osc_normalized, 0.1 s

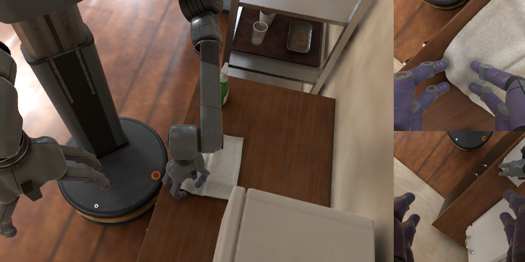R 560 -140 444, 0 0 -100, 0 100 0, 151, tips 22 -87 176, 22 87 176, -22 87 176, -22 -87 176. L 515 164 21, 7 1 -100, -7 100 0, 38, tips 22 27 176, 22 -30 176, -22 -27 176, -22 28 176. Camera 856 -35 1024, -43 28 -86, 51 86 3

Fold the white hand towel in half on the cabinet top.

[0.000, 0.000, 0.000, 0.000, 0.000, 0.000, -1.00, 0.000, 0.000, 0.000, 0.000, 0.000, 0.000, 0.000, 0.000, 0.000, 0.000, 0.000, 0.000, -0.004, 0.014, -0.006, 0.000, 0.000, 0.000, 0.60, 0.000, -0.010, 0.001, 0.000, 0.014, -0.002, 0.000, 0.010, 0.000, 0.000, -0.010, 0.000]
